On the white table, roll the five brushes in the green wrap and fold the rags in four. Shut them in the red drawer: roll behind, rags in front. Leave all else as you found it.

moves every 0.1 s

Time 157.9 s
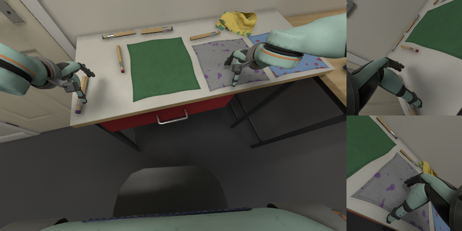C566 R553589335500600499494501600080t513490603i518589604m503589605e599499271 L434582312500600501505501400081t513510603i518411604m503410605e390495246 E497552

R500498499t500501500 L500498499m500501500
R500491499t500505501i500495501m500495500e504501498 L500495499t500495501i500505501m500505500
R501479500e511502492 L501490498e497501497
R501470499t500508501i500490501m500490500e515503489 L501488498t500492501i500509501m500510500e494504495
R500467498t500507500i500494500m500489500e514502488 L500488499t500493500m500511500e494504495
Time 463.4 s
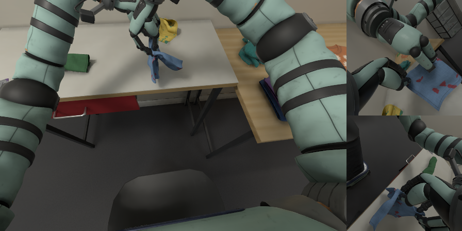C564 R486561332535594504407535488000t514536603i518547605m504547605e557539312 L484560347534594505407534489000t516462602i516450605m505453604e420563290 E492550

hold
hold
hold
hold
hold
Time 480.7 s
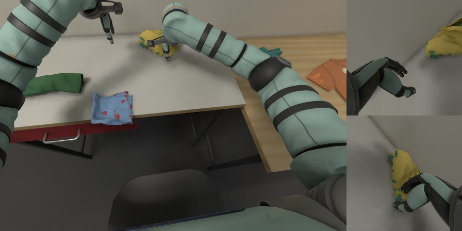C564 R495595372499600501482499598033t513517604i518563606m503562605e564560310 L446572366498600503522504402040t513486605i518434605m503434605e407556287 E492550

Rt500504499i500496499m500499500
Rt501512497i500491498m500496499
Rt501519495i499488497m500494498
Rt502521494i499487497m500493498
R500500499t502524491i499484495m500491498 L500498499
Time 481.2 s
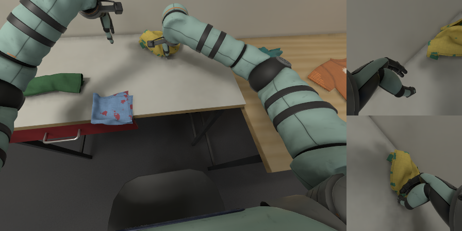C564 R495595372499600501482498598003t514536600i517549602m503555603e564560310 L446572366498600503522503402040t513486605i518434605m503434605e407556286 E492550

Rt501513495i500490497
Rt500504499i500495499m500497500
Rt500500501i500496499m500499501
Rt500497502i500498500m500501502
Rt500498502i500497500m500499501
Rt500498502i500498501
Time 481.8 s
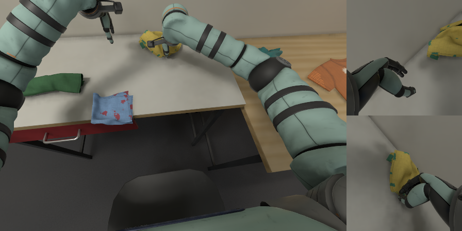C564 R495595372499600502482498598001t513536601i517548603m503550603e564560310 L446572366498600503522504402040t513486605i518434605m503434605e407556287 E492550

Rt501505499i500495499m500498500
Rt501509497i500493498m500496500
Rt502517492i499488495m500493498
Rt502518491i499487494
Rt504523487i499482491m501493496
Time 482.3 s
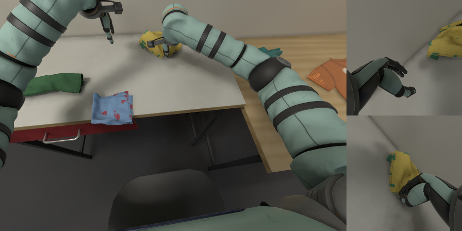C564 R495595372499600502482498598000t512538601i516546604m503546603e564560310 L446572366498600503522504402040t513486605i518434605m503434605e407556287 E492550

Rt505523487i500481491m501493497
Rm501492496
Rt504521487i499483491m500491496
Rt504520487
Rt505520487m501490495
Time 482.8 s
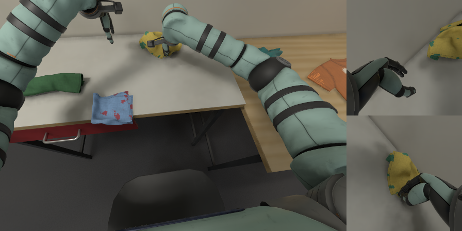C564 R495595372499600502482498598000t511542600i517541603m502546604e564560310 L446572366498600503522504402040t513486605i518434605m503434605e407556287 E492550

Ri499484491
hold
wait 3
R501497500
R501493500
R501491500
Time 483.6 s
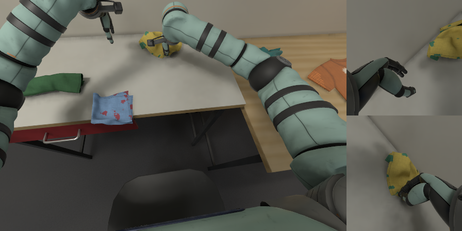C564 R495594372499600501482499598000t512542600i517541603m504546604e564560310 L446572366498600503522503402040t513486605i518434605m503434605e407556287 E492550

R501489499
R501487499
R501486498
R501486498
R502486499
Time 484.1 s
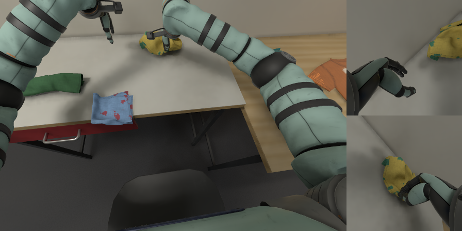C564 R495588372499600502482498598000t511542600i517540602m504547604e564557310 L446572366498600503522504402040t513486605i518434605m503434605e407556287 E492550

R502485498
R502486498
R502491498
hold
hold
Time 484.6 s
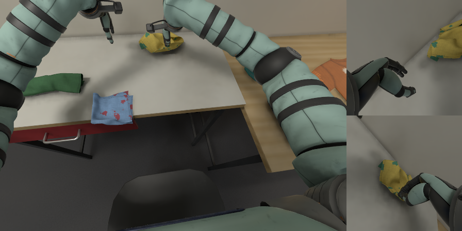C564 R496583372499600501482498598000t511542600i517540602m504547604e565555311 L446572366498600503522504402040t513486605i518434605m503434605e407556286 E492550

hold
hold
R503489499
R506480499500502500500
R508477499
R508477499500502500500
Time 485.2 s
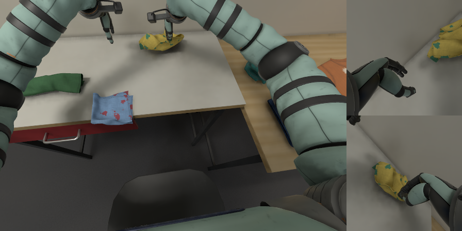C564 R499576372499600501484498599000t511542600i517540602m504547604e566551311 L446572366498600503522504402040t513486605i518434605m503434605e407556287 E492550

R508478499500502500500
R508479499500502500500
R510481499501503502500
R512483499501503503500
R513484498500503504500t505520487
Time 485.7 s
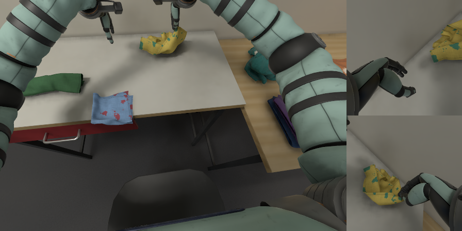C564 R504566372496600502489497599000t511542600i517540602m504547604e570546311 L446572366498600503522503402040t513486605i518434605m503434605e407556286 E492550

R513485498500503505500
R512485498501503505500
R512485498501502504500
R512485498500502504500
R512486498500503504500
